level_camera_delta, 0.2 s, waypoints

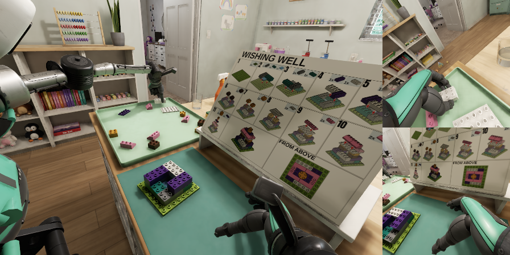R 110 329 233, -49 72 50, 72 0 70, 96, tips 15 -12 123, 21 106 124, 4 106 125, -13 107 122, -28 104 102. L -164 349 977, 16 99 7, 35 1 -94, 25, tips 15 -25 124, 24 -65 126, 7 -66 125, -10 -42 57, -22 -41 52. Camera 393, 2 48 88, 100 -4 0

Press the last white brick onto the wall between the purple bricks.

R500500500499500499500 L490470450499511499486t505464486i497520493m499516493r499499499l501501500
